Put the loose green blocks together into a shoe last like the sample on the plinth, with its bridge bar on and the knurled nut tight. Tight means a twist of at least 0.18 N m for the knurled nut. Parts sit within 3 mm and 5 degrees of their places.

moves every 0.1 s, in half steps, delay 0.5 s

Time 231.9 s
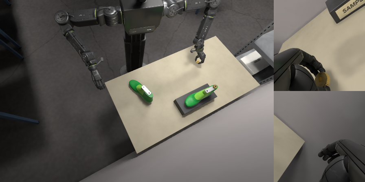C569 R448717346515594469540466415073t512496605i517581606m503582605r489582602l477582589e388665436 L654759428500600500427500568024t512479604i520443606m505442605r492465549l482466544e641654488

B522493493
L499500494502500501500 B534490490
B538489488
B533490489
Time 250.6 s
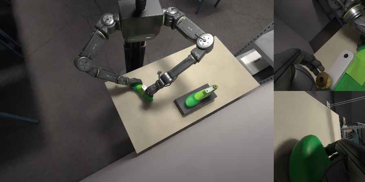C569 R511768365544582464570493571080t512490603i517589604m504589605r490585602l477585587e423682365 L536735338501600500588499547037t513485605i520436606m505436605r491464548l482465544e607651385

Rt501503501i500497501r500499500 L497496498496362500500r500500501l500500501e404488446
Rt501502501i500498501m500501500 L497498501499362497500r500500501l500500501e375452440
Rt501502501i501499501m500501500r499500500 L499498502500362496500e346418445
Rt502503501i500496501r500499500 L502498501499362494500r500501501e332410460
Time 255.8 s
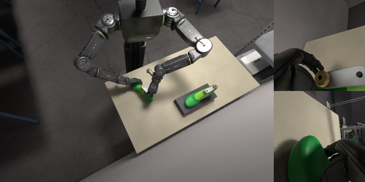C569 R511767365545582464570493571080t511488602i517588604m503587606r489583603l477582589e423681365 L536735339500600502526498597038t512486605i519435606m505436605r492466552l481466547e609665385

L502492501500400496500t500492500i500508500m500507500e385456495
Rt502514504i501490503m500496501r501498500 L502494501500444496500t500487500i500512500m500512500e439482500
Rt502510503i501492503m500498501 L502496501501478498500t500491500m500509500
Rt502508502i501494502m500499500r500499500 Lt501496498i500502499m500499499r500500499
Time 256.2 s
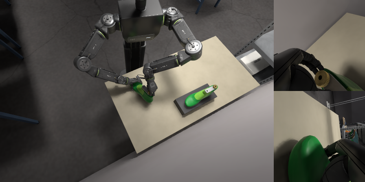C569 R511768365545582464570493571080t512488602i516589604m503587605r489583603l477582589e423681365 L535735339498600502446497584038t512486605i519435606m505436605r492466555l482466549e588655375

Rt502513503i501491502m500497500r500498500 Lt502487495i499504497m500502497r500500498l501499498
Rt502521504i500487503m501494500r500496501 Lt502485495i499505497r500500497
Lt502484496i499509498m500507498
Rt502512503i500493503m501496501r500497501 L502498504500504500500t502486496i499510498r500500498l500500498
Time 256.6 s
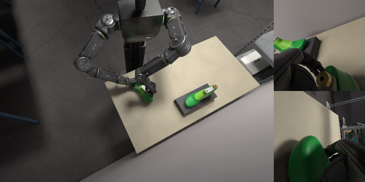C569 R511768365545582464570493571080t512490603i516589604m503587606r489583602l477582589e423681364 L536734338500600500406500535024t512479605i520442606m505443606r492466556l482467550e567644373

Rt502508502i501494502m500497501r500498500 L503498502500540500500r500500498e529498502
Rt502507502i501495502m500498501r500499500 L503498502500586500500r500500498l500500498
Rt502512503i501490503m500496500r500498500 L502498501500620500500t501485496r500500498l500500498e577484512
Rt502520504i500486504m500494501r501496501 L501500503500632500500t501483495i498510498m500507498r500500498e603500516
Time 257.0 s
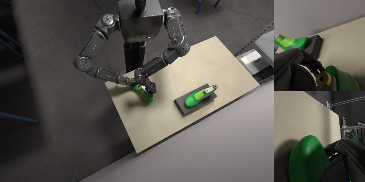C569 R511768365545582464570493571080t512492604i517587605m503587605r489584602l477582589e423681365 L535734338500600500406500534023t512477604i520441605m505442604r492466553l482466548e566645373

Rt502525504i500484504m500493501 L500500504501636503500t502480494i498511497r500500498l500499498e635532524
L501500503501638503500t502478493i498512497m500509497r500499498e639538534
Rt502520504i500488503m501494500 L501500503499638502500t502479493e631536543
Rt502521503i500487503 L500500504499638502500r500499499l500499499e607528544
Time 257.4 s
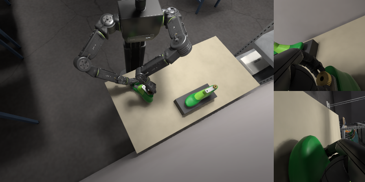C569 R511768365545582464570493571080t511490603i517589604m503587606r489584602l477582589e423681365 L536734338500600500421500561023t513478604i520442605m505443605r492466551l482466546e573643374

Rt502522504r500497500 L501500506499636502500r500499499e581516540
Rt502517503i501490502m500497500r500499500 L499502506501632503500e533482523
Rr500499500 L500502504500604504500
Rr500498500 L498500503500570504500e456440492
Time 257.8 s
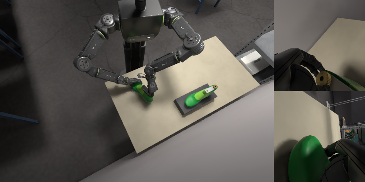C569 R511767365545582464570493571080t511491604i517588605m503587606r489583603l477582589e423681365 L535734338500600502480499598022t513477604i520442605m505443605r492466549l482466544e590646377

Rt502515503i500491502m500498500 L499500502500544504500e451450489
Rt502511503i500493502m500499500 L497500498499532502500
Rt502509503i500495502r500499500 L499500497497528501500
Rt502507502i501496501m500501500 L502502501499528502500
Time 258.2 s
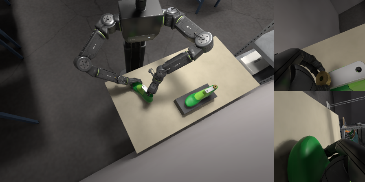C569 R511767365545582464570493571080t511490603i517588605m503586606r489583603l477582589e423681365 L535734339502600502565497576022t512476604i520442606m505442605r492465547l482465543e604645384

Ri501495501 L503502502500530500500e554590515
Rt502511503m500499500 L501500503502530501500
Ri500495502m500497501 L501500503502532501500
Rt502509503 L501500503500556500500
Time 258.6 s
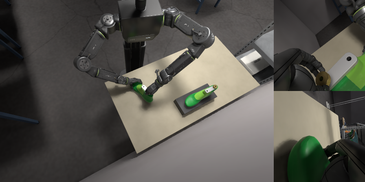C569 R511768365545582464570492571080t511490603i517588604m503586605r489582602l477582589e423681365 L535734339500600500584499554022t512477604i520442605m505443605r492465547l482465543e602643383

Rt502512503i500492503m500495501r500496501 L501500503500590500500t503481494i498511497m500509497r500499499
Rt502511503i500490503m500496500 L500500504501588503500t501491498i499505499m500504499
Rt503520504i500487503m500495500 L498500503501558503500t500501500i501500500m501500500r500501500
Rt503524504i500485504m501494501 L501500503499494502500t500501500i500499500m500499500r500501501
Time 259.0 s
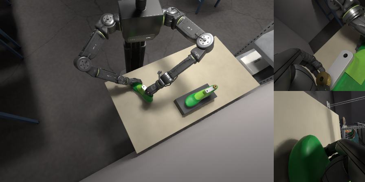C569 R511768365544582464570493571080t512490603i517588604m503588605r489584602l477582589e423681365 L535734339501600500593499538022t512477604i520442605m505443605r492465547l482465543e609656386

Rt503519504i500489503m501495501 L502502501499432497500t500501500i500498500m500498500e520454510
Rt503513503i500492502m500496501r500498501 L502500501500408500500t501501500i500497500m500497500
Rt503508502i500493502m500497500 L501498503499418502500t501503500i500496500m500496500e499410502
Ri500494502 L499496502498436503500t501506500i500495500m500494500r500501502l501502502
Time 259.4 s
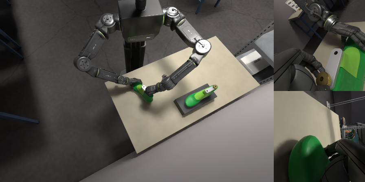C569 R511768365545582464570493571080t511490603i517589604m503587605r489583602l477582589e423681365 L535734339500600500600500494023t512478604i520442606m505443605r492464547l482465543e607668384

Rt503512503i500492502 L499498502499444502500t500504500i500497500m500496500r500501505l500501502
Rt503514504i500490503m500496501 L501498503500448500500m500499500l500502505e458426488
Rt503518504i500489503m500495501 L499500509503438499500l500501503e503500502
Rt503517504 L500500507503414499500r500500502
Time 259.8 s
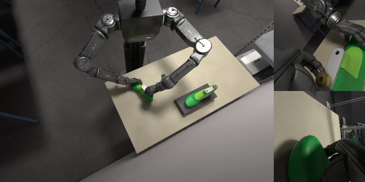C569 R511768365545582464570493571080t511491604i517588605m503587606r489584603l477582589e423681365 L536735338501600500596498527029t512481604i520439606m505440605r492465548l482465543e610658386

Rt504514504i500491503m501496501r500498500 L503496499497386501500l500500501
Rt504512503 L504492493493368500500r500500502l500500501e499586490
Ri500492502 L501494494493362500500r500500502l500500503e459556470
Rt503512503m500497500 L499496497496360500500e413508451
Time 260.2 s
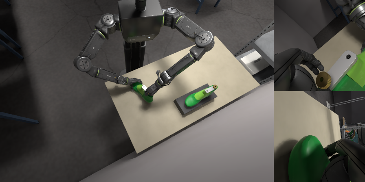C569 R511768365545582464570493571080t511490603i517588604m503587605r489584603l477582589e423681365 L535735338501600500584499555037t512485604i520436606m505435605r492466552l482466545e604646384

Rt503517504i500488503m500496500r500498500 L497498501498362499500e380464443
Rt503524504i500485504m500495500r500497500 L497498501499362497500e355434446
L500498500498362496500e337418459
Rt503519504i501489503m500496500 L502498501499362494500e337426475
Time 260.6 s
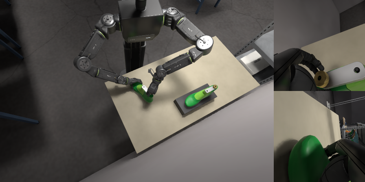C569 R511767365544582464570493571080t512490603i517588604m503587606r489583603l477582589e423681365 L536735339501600502528498596037t512485604i520436606m505436605r492466554l482467548e606661383

Rt503517504r501497501 L502496501499378494500t500495500i500506500m500504500e361444490
L501494503499418497500t500490500i500511500m500510500
Rt504515504i501490503m500497501 L501496503501458498500t500488500i500512500m500512500e455486501
Rt503513503i501492502r500498500 Lt501496499i499503499m500502499l501500499
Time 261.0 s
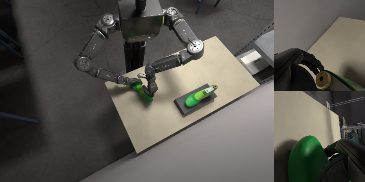C569 R511767365545582464570493571080t511491604i516588605m503586606r489583602l477582589e423681364 L535735338498600501448498585037t512485604i520436606m505436605r492466555l482467550e584652375

Rt503511503i501493502m500498500r500499500 Lt502488496i498506497m500503497r500500498l501500498
Rt503511503i500494502 Lt503479493i498509496m499506496
Rm500499500r500499500 Lt503478493i499510497m499508497r500500497l500500498
Rt504512504 Li499512497m500509497l500500498
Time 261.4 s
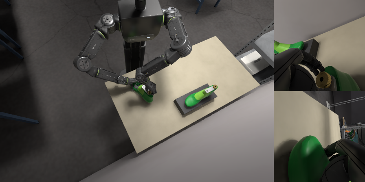C569 R511767365545582464570493571080t511490603i516588604m503586605r489583603l477582589e423681364 L536735338500600500408500540028t512481605i520441606m505440605r492466555l482467550e568645373

Ri501493502 L502498501500518500500t503481494r500500498e512502500
Rt504512504m500497500 L503498499500560500500t502486496i498509498m500506498r500500498l501500498e543498503
Rt503511504i501491503m500496501r500497501 L502498501499600502500r499500498
Rt503510503 L503498502499626502500t502484495r499500498l500500498e588486514
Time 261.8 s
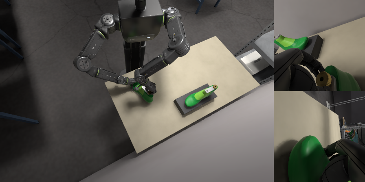C569 R511767365545582464570493571080t511488602i517589604m503587605r489583602l477582589e423681365 L536735338500600500406500534023t512478604i520443605m505443604r492466554l483467549e566645373

Rt502508502i501494502r501498500 L502498504502634501500t503481494i499510497m500507498r500500498l500500498e617508520
Rt503510503i501493502 L500498504500638500500t502479494i499512497r500499498e642538528
Rt503511503 L501498503499638502500t502479493i499513496m500508497l500499499e639538538
Rt503516503i500488503m500496500r500497501 L501498503499638502500l500499499e623532545
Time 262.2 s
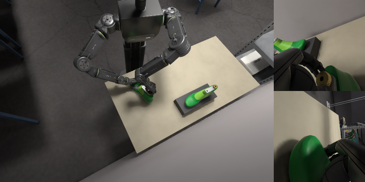C569 R511768365545582464570493571080t512491604i517588604m503588605r489584602l477582589e423681364 L536735338500600501415500552023t512479604i520443605m505443604r492466551l483467546e571644374

Rt503522504i500487503m500495500r500496501 L501500506499636502500i498513496r500499499e601524546
Rt503521504i500487503 L501500506501636503500e567506536
Ri500489503r500498500 L500500504501624503500e512468515
Rt503517504i500490503m501498501 L499500502500590504500
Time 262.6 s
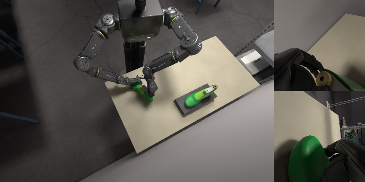C569 R511768365545582464570493571080t511490603i517589604m503587606r489583602l477582589e423681365 L536735338501600501468499595023t513478604i520442605m505443605r492466549l482467544e586645376

L500500504500556504500e448438489
Ri500491502 L501500503499534502500
Rt503513503i500492502m500497500 L498500499499526502500e489498495
Rt503512503i501492502 L501500498497526501500
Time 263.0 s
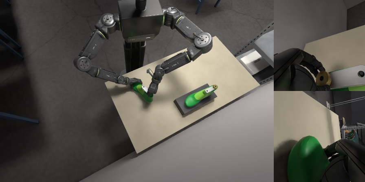C569 R511767365545582464570493571080t512490603i517588604m502586606r489582603l477582589e423681365 L536735339502600501548498588022t513477604i520442605m505443604r492465548l482466543e604649383

L502500501499526502500
Rt503516503i501489503 L503498502500526500500e561584516
Rt503521504i500487503m500496500r500497501 L501500503502526501500
Rt503520504i500488503 L501498503500526500500t501484495i499511497m500507498r499499499l500499499
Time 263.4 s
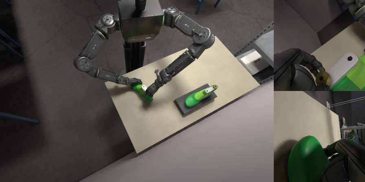C569 R511767365545582464570493571080t511490603i517589604m503587606r489583602l477582589e423681364 L535735339501600501582499557022t512477604i520442605m505443604r492465548l482466543e598639383

Rt503514503i500492502m500498500r500498500 L501498503500534500500t501486497i499510498m500505499e524568510
Rt503511503i500494502m500499500r500499500 L501500503500564500500t502484495i498511497m500507498
Rt503514503i500492502 L501500503502592501500t501489497i499508498m500504498
Rt503516504i500490503m501497501r500498500 L501500503501582503500t501496499i500503499m500502499
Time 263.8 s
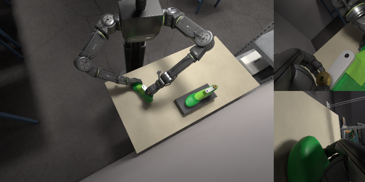C569 R511767365545582464570493571080t512490603i517588604m503586606r489582602l477582589e423681365 L536735338500600500589500545022t512477604i520442605m505443604r492465548l482466543e605648384

Rt503516504 L498500503500544504500t501500500i501499500m500499500
Rt503513503i500493502 L501500503497476501500t500501500i500498500m500498500
Rt503512503 L501500503498420499500t500501500i500498500m500498500e523444512
L501498503500404500500t501501500i500497500m500497500
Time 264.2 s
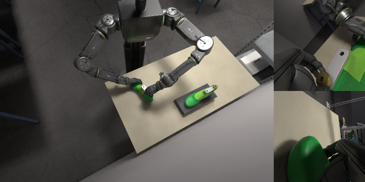C569 R511767365545582464570493571080t511490603i517588605m503586605r489582602l477582589e423681365 L536735338501600500597499524023t512478604i520442605m505443605r491464547l482465543e610661386

Rt503514503i501490503r500496501 L499496502499414502500t501505500i500495500m500495500r500500501l500500501e487398494
Rt504521504i501488503m500495500 L499496502499428502500m500495500r501502503l500501503e471404489
L500498504499436502500m500497501r500502505l501503504e478438494
L498500508502424501500r500501503l500501503e514518508
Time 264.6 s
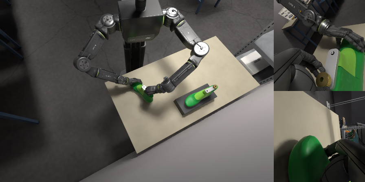C569 R511767365545582464570493571080t511491604i516589604m503587606r489583602l477582589e423681364 L535735338500600500600500495026t512480604i521441605m505442605r491464547l482465543e608669385

Rt504518504i500490503r501497501 L499498506502402501500r500500502l500500502e532576513
Rt503511503i500494502m500497501r501498500 L502496497497380501500i499500500r500500502l500500501
Ri500492502 L502494492494368501500l501500501e483570485
Rt503510503i500494502m500498501r500499500 L500498496494362501500r500500502l500500501e443532463
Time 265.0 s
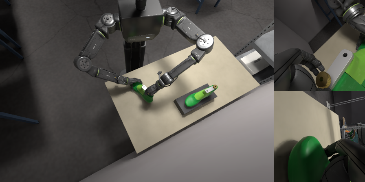C569 R511767365545582464570493571080t511491603i517587605m503586606r489582602l477582589e423681365 L536735338501600500589499546035t512484604i521436605m505437605r491465548l481465544e608653385

Rm500498500r500498500e501506498 L498498499496362500500r500500502l500500501e405486444
Rt503509503i501495502 L498496499498362499500l500500501e373448439
Rt503513503i501491502m500496500 L502498501499362497500r500500502l500500501e349414445
Rr500497501 L503496502500362496500l501500501e335404460
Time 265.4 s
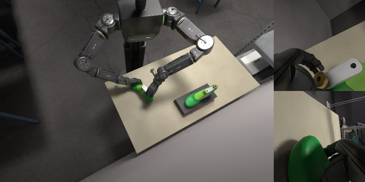C569 R511767365544582464570493571080t511490603i517588604m503587606r489583602l477582589e423681365 L536735339501600502544498590037t512485604i520436605m505436606r492466552l482467547e609663385

Ri501492503m500497501 L503496502500362496500e336416477
Rt504514504i501493502m500498500r500498501 L500494500500384496500t500495500i500506500m500506500l501500501e365446490
Rt504513505r500499500 L499494502499426497500t500489500i500511500m500512500
Rt504514505i500492502 Lt500489500i500512500m500512500
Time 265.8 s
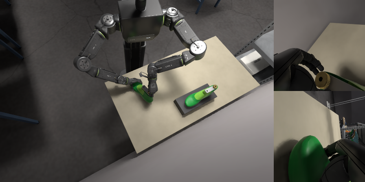C569 R511767365544582464570493571080t511490603i516589604m503587606r489583602l477582589e423681364 L535735338498600501463498593037t512485604i520436605m505436606r492466554l482467548e591657376

Rt505516505i500491503m500495501 Lt500499500i500501500m500501499
Rt504516504i500490503m500494501r501496501 Lt501492498i499502499m500503497r500500498l500500499
Rr501496501 L501500503t502483494i499506497m500507495l500500498
Rt504513503i500491502 Lr500500497
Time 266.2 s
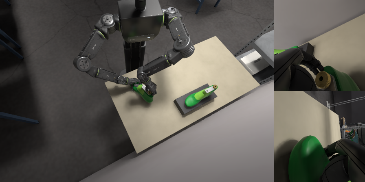C569 R511767365545582464570493571080t511488602i517589604m503588606r489584603l477582589e423681364 L536735338499600500412499548035t512484604i520437605m505437606r492466556l482467549e571646373

Lt501488496i499506498m500506498l500500498
Rt504510503i501494502m501496501r500497501 L503498502500524500500t501489497r500500498l500500498e513498501
Ri501493502 L502498501500568500500r500500498e542494505
Rt503507502i501495501m501497500r500499500 L502498501500606500500r500500498l501499498
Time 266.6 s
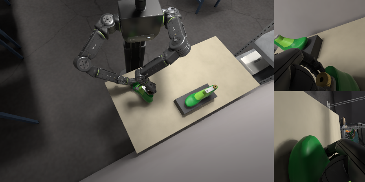C569 R511767365544582464570493571080t511491604i517589604m502587605r489584602l477582589e423681364 L536735338499600500406499534025t513480605i520442606m505442605r492466555l482467550e567645373

Rt503513503i500490503m500496500r500498500 L501498503500628500500t500487496i499507498r500500498e589488515
Rt503518504i500489503m500494501 L501498506500636500500t500485496m500506498r500500498l500500498e618512521
Rt503515504i500490503m500495501r501497501 L501498503500638500500t500483495i499509498m500507498r500500498l500500498e637534530
Rt504521504i500486504m501493501r501496501 L502498504499636502500t500482494m500508497r500499498e633534539
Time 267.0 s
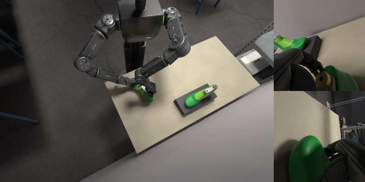C569 R511768365545582464570493571080t511491604i516588604m502587606r489584603l477582589e423681364 L536735338500600500407500538023t513478604i520442605m505443605r492466552l482467547e568645373

Rt504518504i500489503m501494501r500497501 L503498502499636502500l500499499e622534546
Rt503516503i500491502m501495500r500498500 L503498502499636502500r500499499e595522544
Rt503514503i500492502m500496500r500499500 L502500504499636502500e556498532
Rt503511503i500493502m500497500 L500500504500618504500e501458510
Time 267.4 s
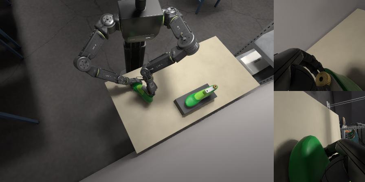C569 R511767365545582464570493571080t511491604i516588604m502587606r489584603l477582589e423681365 L535735338500600501463499593023t513478604i520442605m505443605r492466550l482466544e588645377

Rr500498500 L499498502499584506500
Rt502508502i500495501m500498500r500499500 L502498501500552504500t503484495i499510497m501510497r499499499e451442489
Rt503513503i500491503m500496501r500498500 L499498497497532501500e474478493
Rt503514503r501497501 L498498499497528501500
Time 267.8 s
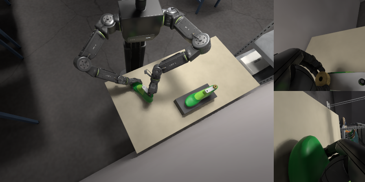C569 R511767365545582464570493571080t511491604i516588604m503587606r489584603l477582589e423681365 L535735338501600501533498594022t512477603i520442605m504442605r492465548l482465543e602649382

Rt503520504i500487504m501493501r501496501 L499498502497528501500
Rt503514503i501490503m501495501r501497501 L502498504499528502500
Rt503510502i501493502m501497500r500499500 L503498502500530500500e545580514
Ri500494502m500498500 L502498501500530500500
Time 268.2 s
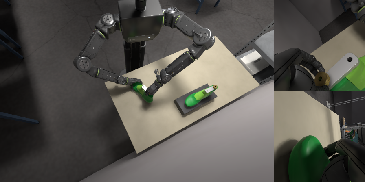C569 R511768365545582464570493571080t511491604i516588604m502587605r489584602l477582589e423681365 L535735339500600501580499560022t511477603i520442605m505441605r492465548l482465543e600641383

Rt502511503i500492502 L501498503500534500500
Rt502516504i500490503m500496501r500498500 L501498503500560500500
Rt502511503i500493502m501497501r500499500 L501498503500592500500t502486496i498507498m500507498
Rt503511503r500498500 L500498504501584503500t501494499i499503500m500503500
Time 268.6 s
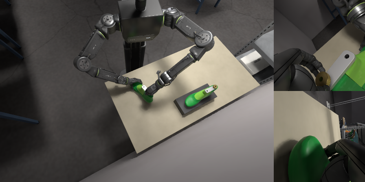C569 R511767365545582464570493571080t511491603i516588604m503586606r489583603l477582589e423681365 L535735338500600500589500546022t512478604i520443605m505442605r491465547l482465543e605648384

L500500504501548503500t500501500i500499500m500499500
Rm500497500 L502502504500480500500
Rt503512503r500497501 L502502504499422497500t500501500i500498500m500498500e522448511
L501500503498406499500t500502500i500497500m500498500
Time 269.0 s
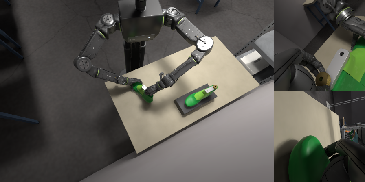C569 R511767365545582464570493571080t511491604i516589604m502587606r489584602l477582589e423681365 L536735338501600500598499518023t513478604i520443605m505442605r491465547l482465543e609664385

L499498502499416502500t500505500i500495500m500496500r500500501l500500501e489402495
Rt503517504i501489503m500496501r500498500 L499498502499432502500i500495500m500496499r500500503e467396489
Rt503521504i501487503m500495501 L501498503500438500500i500498500m500497500r500501503l500502504e469422490
L499498506502434501500m500499500r500501505l500501503e501490503
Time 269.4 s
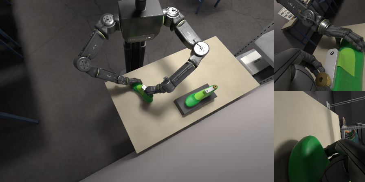C569 R511767365545582464570493571080t511490603i516589604m503587606r489583602l477582589e423681365 L536735338501600500600499500026t512480604i520441605m505441605r491465547l482465543e609666385

Rt504518504i501489503m501496500 L499498506502414501500l501502503e534566514
Rt504518504r500497501 L500498500497390501500t500501501r500501504l501501502
Rt504521504i501488503m500495500 L504494493494372499500l501501502e499586494
Rt503519504i500489503m500496500 L501494494493364500500r500500502e457550471
